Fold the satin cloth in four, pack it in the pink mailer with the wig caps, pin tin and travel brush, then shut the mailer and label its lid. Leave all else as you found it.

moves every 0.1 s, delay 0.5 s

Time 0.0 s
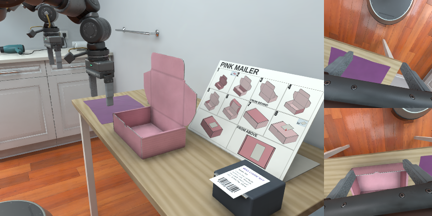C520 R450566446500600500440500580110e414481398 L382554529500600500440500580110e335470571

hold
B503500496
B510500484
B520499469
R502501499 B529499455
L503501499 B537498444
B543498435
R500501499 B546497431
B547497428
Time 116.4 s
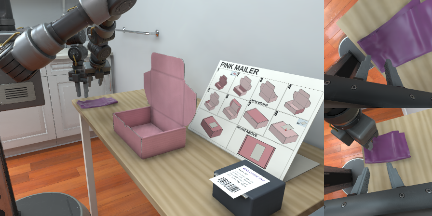C520 R420577539471582550586500551040e465485458 L399598558500600500592500461033e395499611

L499506499500520500497e503503498
L499506499500520500500
L500505499500520500500
L500505500500519500500
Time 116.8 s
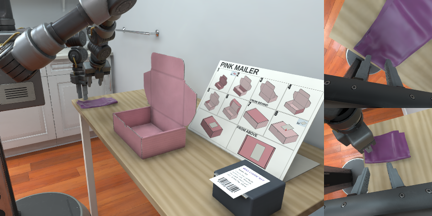C520 R420577539471582550586500551040e465485458 L399600557500600500579500439035e397502611

L500506500500512500500
L499506500
L499507500
L500507500
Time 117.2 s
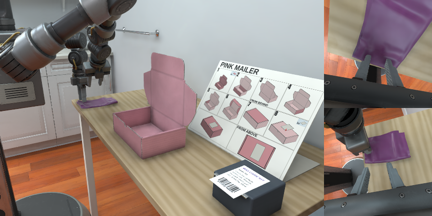C520 R420577539471582550586500551040e465485458 L398603557500600500554500416034e398504610

L500508500
L500507500
L499505499
hold
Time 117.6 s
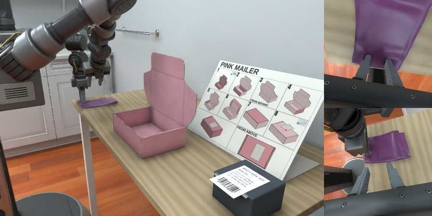C520 R420577539471582550586500551040e465485458 L398605557500600500545500411034e399506610

L500502500
hold
hold
L500503500
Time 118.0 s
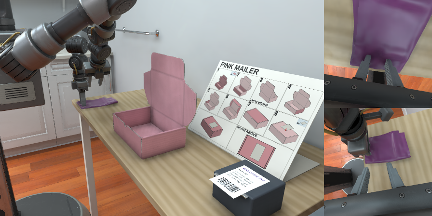C520 R420577539471582550586500551040e465485458 L398608557500600500545500411033e400509610

L500503500500500500495
hold
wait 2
L500503500500500500496
hold
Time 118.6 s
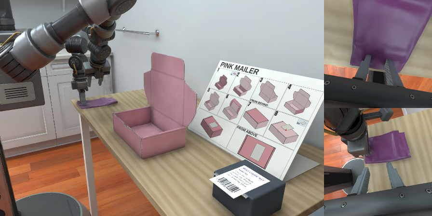C520 R420577539471582550586500551040e465485458 L398608557500600500545500411030e400509610

L500503500500500500495
L500503501
L500503501500500500495
hold
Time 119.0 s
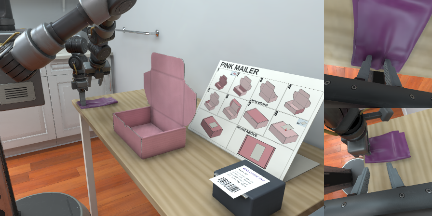C520 R420577539471582550586500551040e465485458 L398608557500600500545500411025e400509610

L500503501500500500495
hold
L500503501500500500497
hold
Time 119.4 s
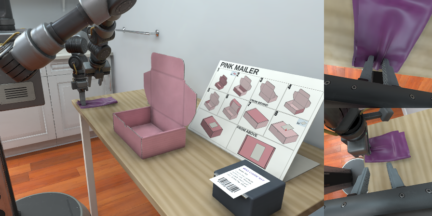C520 R420577539471582550586500551040e465485458 L398608557500600500545500411017e400509610

L500503500500500500497
hold
hold
hold
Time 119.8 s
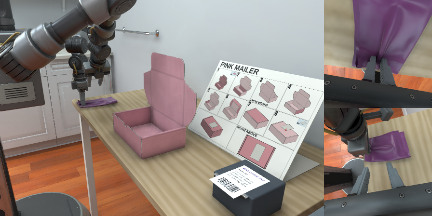C520 R420577539471582550586500551040e465485458 L398608557500600500545500411009e400509610

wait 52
L501498501
L503493501
L503490501
L502489501
L501489501
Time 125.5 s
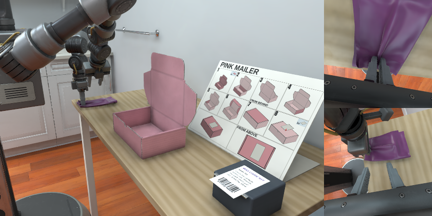C520 R420577539471582550586500551040e465485458 L398608557500600500545500411007e400509610

L502488501
L502488501
L502489502
hold
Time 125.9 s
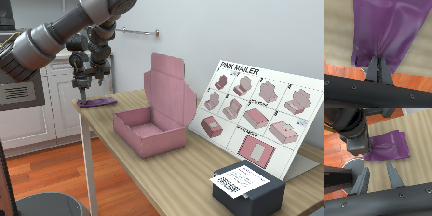C520 R420577539471582550586500551040e465485458 L399604557500600500545500411006e399506611

L500498500
hold
hold
hold
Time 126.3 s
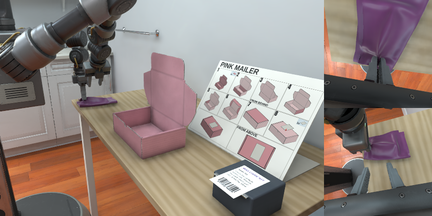C520 R420577539471582550586500551040e465485458 L400600558500600500545500411006e396502612

L498504499
L496509499
L495510498
L495509498
L495507498e504503496
L494506497e503502495
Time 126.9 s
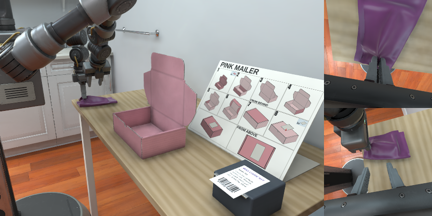C520 R420577539471582550586500551040e465485458 L400599558500600500545500411006e396501612

L495504497e503502496
L495503497e503502496
L495503497
L494503497
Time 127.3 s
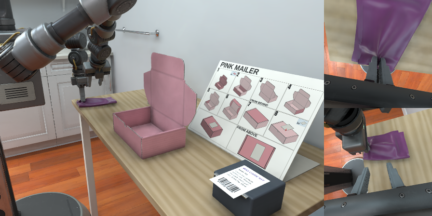C520 R420577539471582550586500551040e465485458 L398603557500600500545500411006e398505611

L494502497
L495501497
L495502496
L495502497
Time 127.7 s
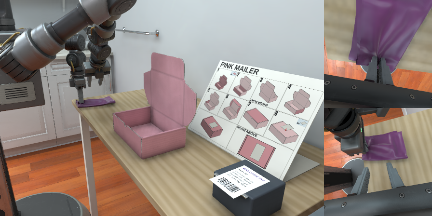C520 R420577539471582550586500551040e465485458 L396605556500600500545500411006e400506609

L496501498
hold
hold
hold
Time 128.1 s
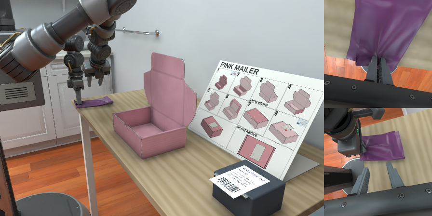C520 R420577539471582550586500551040e465485458 L394606555500600500545500411006e400506607

L500501500
L500503500
L500504500
L500504500
L499504500
L499504500
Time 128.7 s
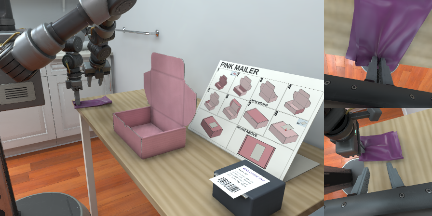C520 R420577539471582550586500551040e465485458 L393606554500600500545500411006e401506606

L499504500
L499503500500500501503
hold
L499503501500501500507
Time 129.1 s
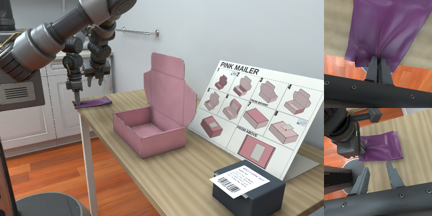C520 R420577539471582550586500551040e465485458 L393607554500600500545500411006e402508606

L499503503500502500500
L499503503500502500504
L499502504
L499502504500501500504
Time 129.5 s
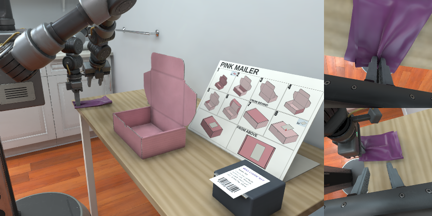C520 R420577539471582550586500551040e465485458 L393608554500600500545500411009e402508606

L499502503500502501500
L499502503500502501504
L499502503
L499502503500501500504
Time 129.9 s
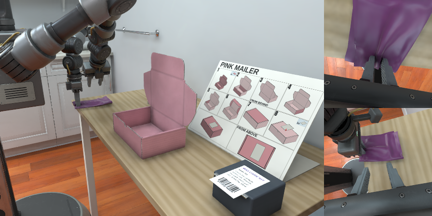C520 R420577539471582550586500551040e465485458 L392608554500600500543500410017e402509607

L499502503500502500500
L498502503500502500504
L499502503
L499502503500501500504
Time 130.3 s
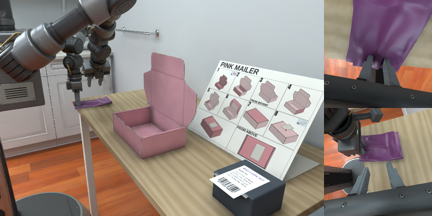C520 R420577539471582550586500551040e465485458 L392608556500600500541500409024e401509608

L499502503500502500500
L499502503
L499502503
hold
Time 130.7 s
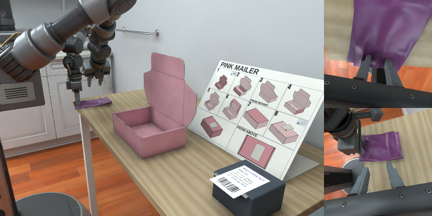C520 R420577539471582550586500551040e465485458 L392608556500600500539500408032e400509609

L499500502
L499497501
L499493501
L500489500500501500505
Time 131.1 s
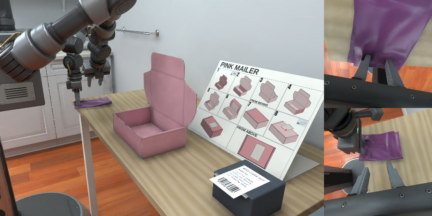C520 R420577539471582550586500551040e465485458 L392608557500600499537499407035e400509610

L502483501500503500500
L505476503500505500508
L507468507500506500500
L509466508500505500500e477468511
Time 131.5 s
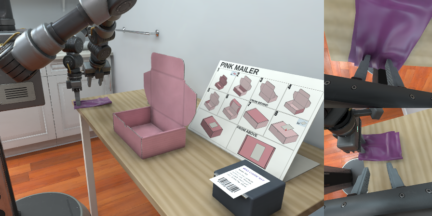C520 R420577539471582550586500551040e465485458 L392607558500600499537500407036e400509611

L506477506500503500500
L502491502
hold
hold
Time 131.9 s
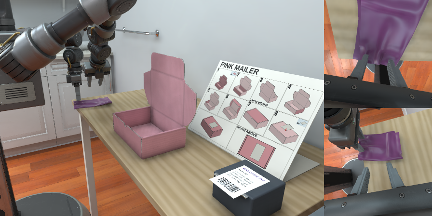C520 R420577539471582550586500551040e465485458 L393597559500600500532500405045e394499614

hold
B497500500
B488500500
B476500500
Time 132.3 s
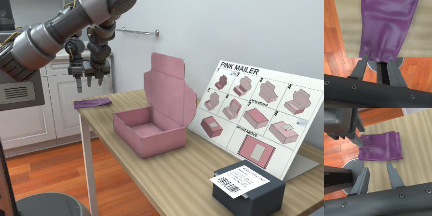C520 R420577539471582550586500551040e465485458 L395591561500600500529500404045e390493615

B464500500
B453500500
B445500500
B439500499
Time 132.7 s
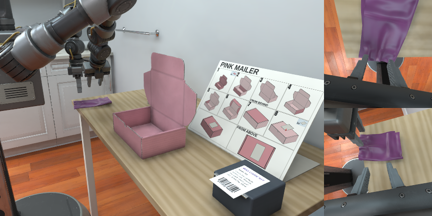C520 R419577538471582549586500551040e463485457 L394591560500600499529499404045e388493614

B436500499
B436500499
B439500500
B445500500
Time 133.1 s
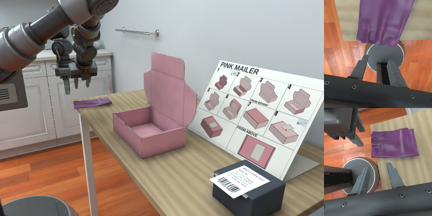C520 R402577529471582550586500551040e446485448 L376591550500600500529500404045e371493605

B452500499
B462500499
B474500500
B486500500
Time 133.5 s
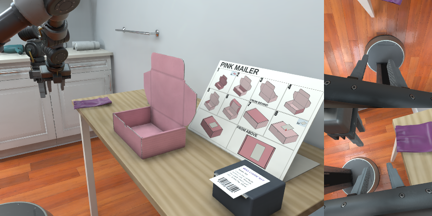C520 R377577515471582550586500550040e422485434 L352591536500600500529500404045e348493591

hold
hold
hold
hold
